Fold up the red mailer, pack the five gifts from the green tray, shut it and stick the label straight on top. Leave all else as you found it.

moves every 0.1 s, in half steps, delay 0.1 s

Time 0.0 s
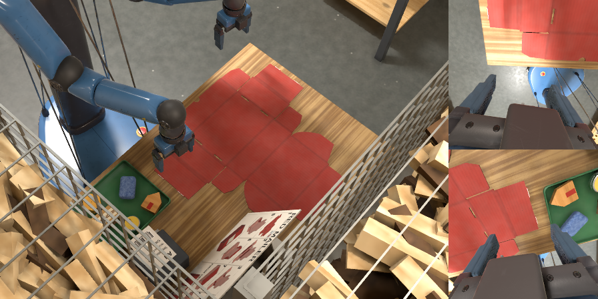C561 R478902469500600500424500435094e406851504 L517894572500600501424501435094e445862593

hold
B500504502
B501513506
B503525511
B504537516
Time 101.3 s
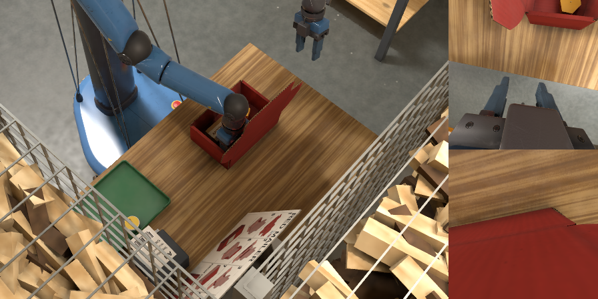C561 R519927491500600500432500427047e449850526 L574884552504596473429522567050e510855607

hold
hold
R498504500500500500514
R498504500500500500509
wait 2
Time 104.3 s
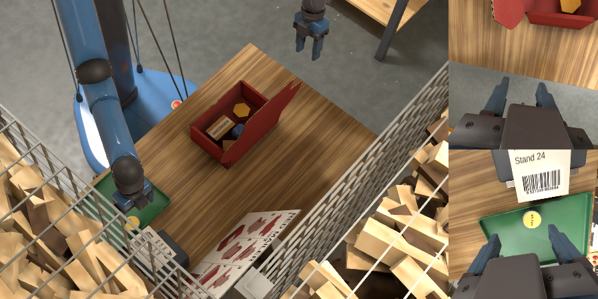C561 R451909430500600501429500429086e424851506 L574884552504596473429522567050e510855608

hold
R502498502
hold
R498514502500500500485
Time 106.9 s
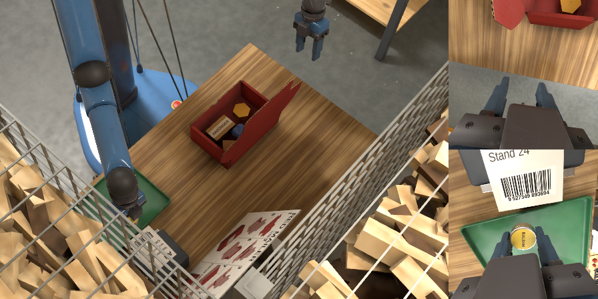C561 R449915428500600499430499429044e423850504 L574884552504596473429521567050e510855607

R498474500
hold
hold
hold
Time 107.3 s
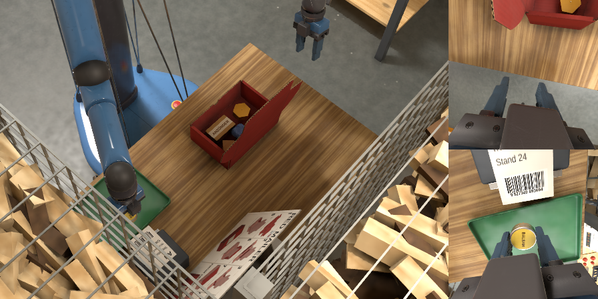C561 R448910428499600500430499429044e423850504 L574884552504596473429521567050e510855607

R531490535
R562482570
R572482584500498500500
R572482584
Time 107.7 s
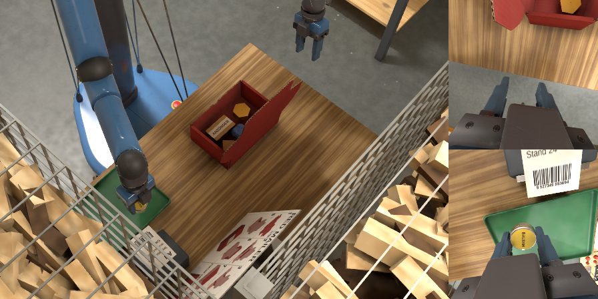C561 R457908438499600499430499429044e424853509 L574884552504596473429521567050e510855607

R572482582
R572482580
R572484582
R572486584500498500500
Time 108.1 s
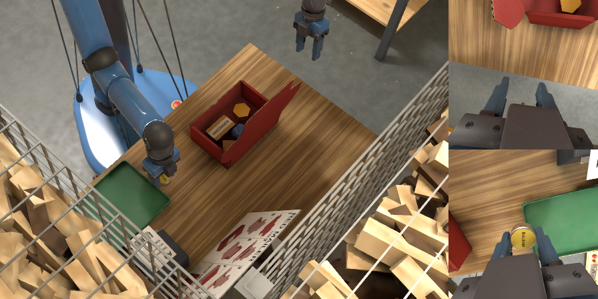C561 R472904456499600499430499429044e426856520 L574884552504596473429521567050e510855608

R572486584
R572486582
R576490580502498498500
R580494576
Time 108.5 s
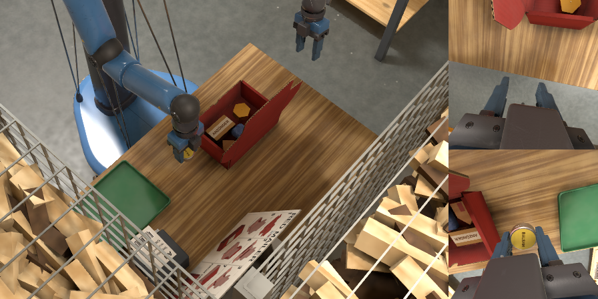C561 R488901475499600499431499428044e429858527 L574884552504596473429521567050e510855607

R586498570
R592500568
R592498568
R588498568
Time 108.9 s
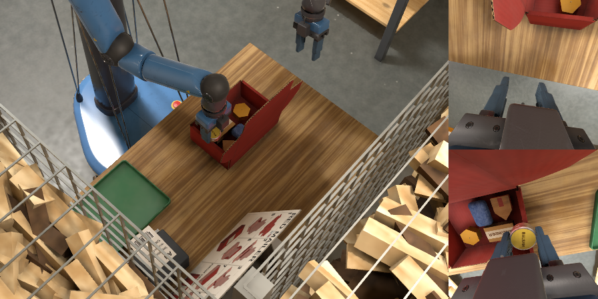C561 R507901491499600499431499427044e437856529 L574884552504596473429521567050e510855607

R588500564
R590500564
R586498564500498498500
R578506564
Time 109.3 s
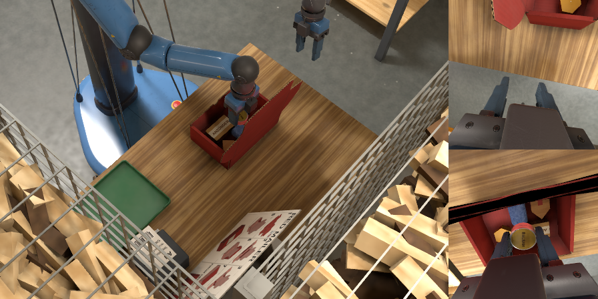C561 R527901506499600499431499427044e450851531 L574884552504596473429521567050e510855607

R561538552
R543570533
R520588515
R502590500
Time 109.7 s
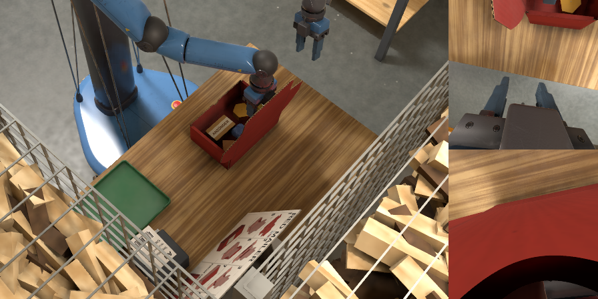C561 R538911516499600499432499427044e460845534 L574884552504596473429522567050e510855607

R498576496
R500554498
R502528498
R500508500500500500500
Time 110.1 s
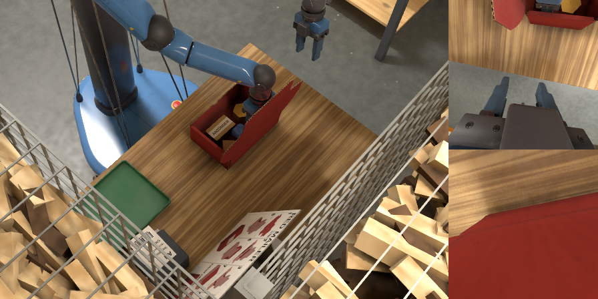C561 R538926516500600500432500427044e464842533 L574884552504596473429521567050e510855607

hold
hold
R498500498500500500514
R500500498500500500509
R500500500
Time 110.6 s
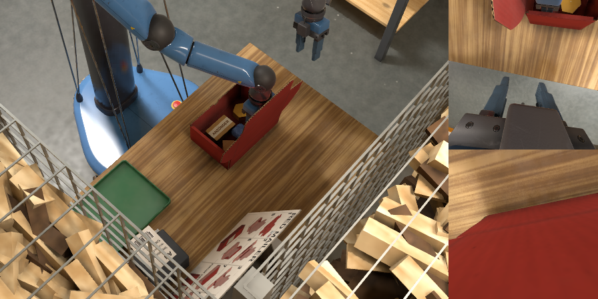C561 R539927516500600500432500427044e465842533 L574884552504596473429521567050e510855608

hold
hold
hold
R500492500
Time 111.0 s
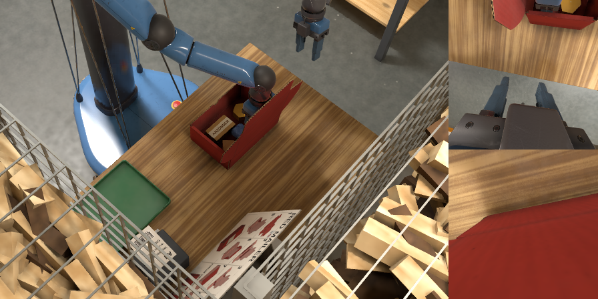C561 R539927516500600500432500427053e465841533 L574884552504596473429521567050e510855607

R500458502
R500420502
R498402500
R494402494500496500500
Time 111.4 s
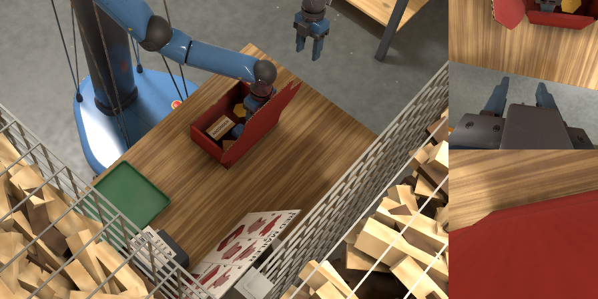C561 R539918516500600500432500427053e462844534 L574884552504596473429521567050e510855607

R473420477498482500500
R447438461496466498500
R429452452494456498500
R421458450492450498503
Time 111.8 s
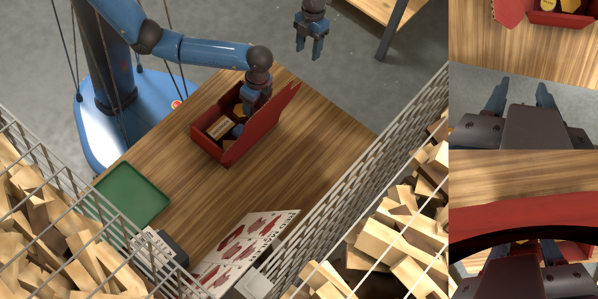C561 R533900511502600498442500418053e455848533 L575884552504596473429521567050e510855608

R419462452492448496500
R419464452492448496500 L498496498
R419464452492448498500 L497486480
R423462452492446498496 L493474462
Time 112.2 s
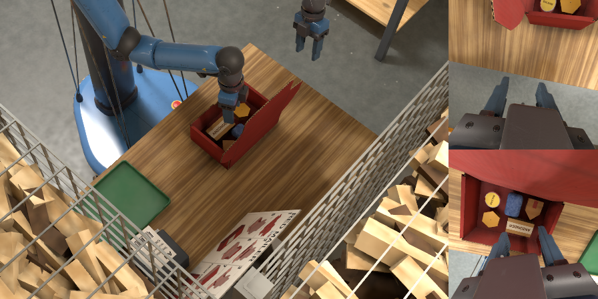C561 R516891500508600494477496403055e441855533 L574883552504596473429521567050e510855607

R437462448490440494500 L487468454
R451462447488436492500 L483468452
R467462447488434490505 L483468452498498498500
R485460446486432490514 L481472454
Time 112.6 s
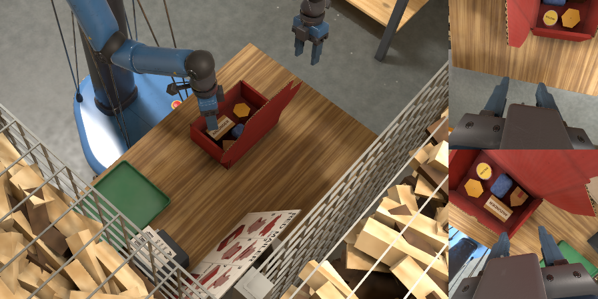C561 R502882489516598492521489403051e432858532 L572877542504596473429522567050e512853602

R497460446486432488500 L475480453
R509464444488436490500 L469490453
R534478435494456496500 L463498455
R554490433500478500487 L463504459
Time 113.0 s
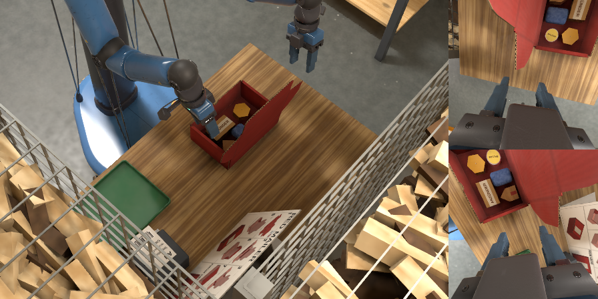C561 R502874477528596495564477427063e432856525 L567873532505596473428522566050e512851596

R539498459 L477504475
R514500486
R500498502
hold
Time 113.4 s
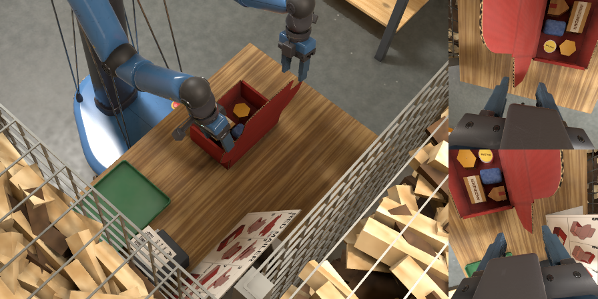C561 R509873467528596498572477434064e440852517 L562874525505596473428522566050e510851594

hold
hold
hold
hold
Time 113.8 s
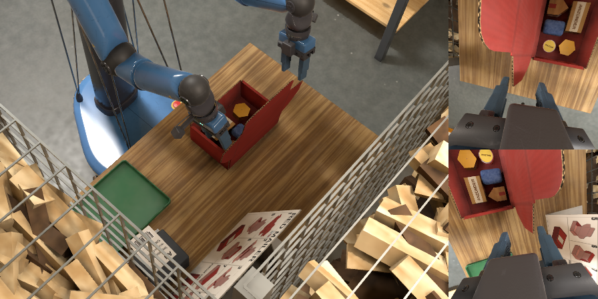C561 R509872468529596497571477434050e440852518 L561873526505596472428523566050e510851594

R500500500
R502508500502498502500 L500508498502500502500
R508524498506498506500 L502524492506500506500
R512534496508500510486 L502536490510500510486
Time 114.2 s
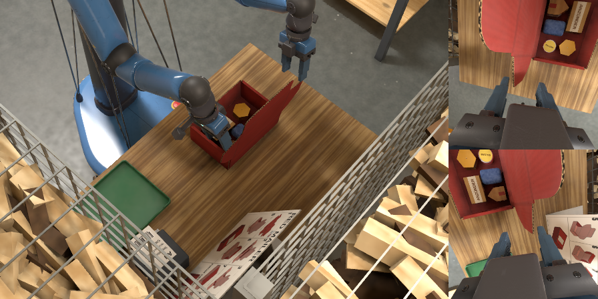C561 R509873468528596498572478434050e440851517 L562874526504596473428522566050e510851594

R512538498510500510500 L500542494510498510500
R506534504508498508462 L496534498508498508462
R496522510504500506500 L490518504506500504500
R492510510502500502500 L490506506502500502500
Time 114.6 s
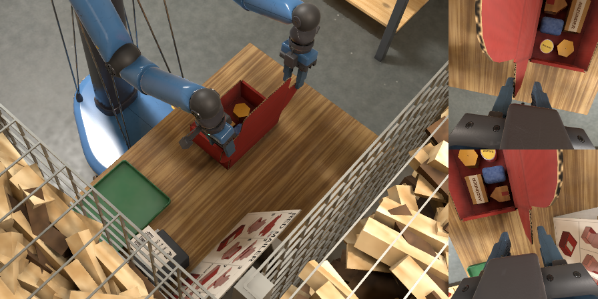C561 R512882468521598505574488433050e443850515 L562882524497598480426512567027e512849592

hold
hold
R500500502500500500488 L500500500500500500488
hold
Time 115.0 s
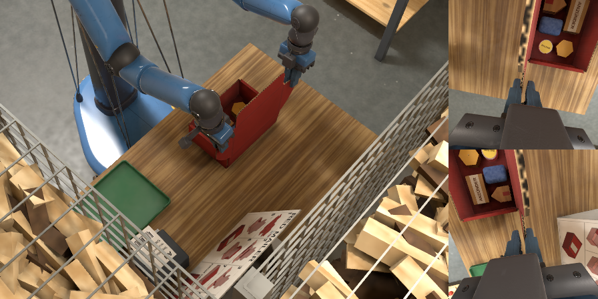C561 R510883469520598505574489433012e442850516 L560883525496598480426511567012e512849592

R502500500
hold
hold
hold
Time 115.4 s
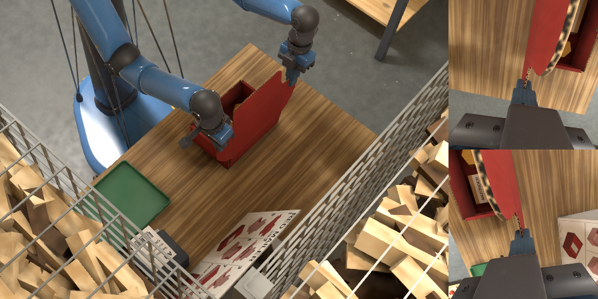C561 R510883469519598506574490433002e443850516 L560883525496598480426510567002e512849592

R494500508500514498500 L494500506500486500500
R488502514502528498500 L486500512498472502500
R486502516502532496500 L484498512498468502500
R488502514502534496500 L486498510498466504500
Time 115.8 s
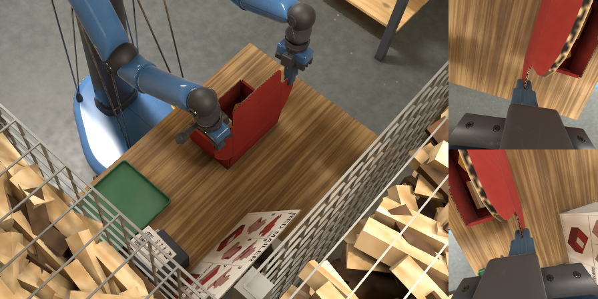C561 R509883470521598504564489424002e441851518 L559883526499598479418511556002e510851594

R492502514502536498500 L486500506498464504500
R494502512502536498500 L486502504498464504500
R494502512502536498500 L486500502498464504500
R496502512502536498500 L486500504498464504500
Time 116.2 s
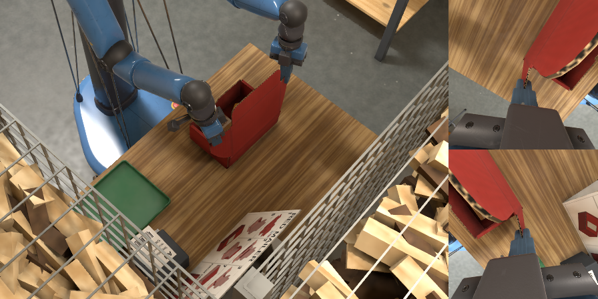C561 R507883473524597500541490409002e437854522 L556884528502597477406510532002e506853597

R496502514502536496500 L486500502496464502500
R498500514502536496500 L484500502496466502500
R498502514502536494500 L484500502496466502500
R498502514500536494500 L484502502494464502500
